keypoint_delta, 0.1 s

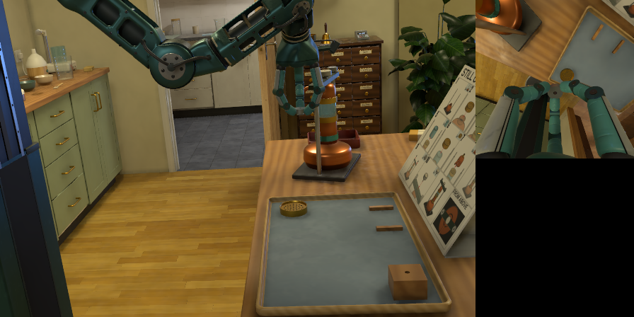R 113 265 1164, 0 100 0, -13 0 -99, 20, tips 0 -18 152, 16 9 153, -16 9 152. Base. Camera 484, -3 30 95, 100 9 0

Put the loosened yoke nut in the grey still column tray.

R486534465501500483501500514t500509496i488493494m511494494
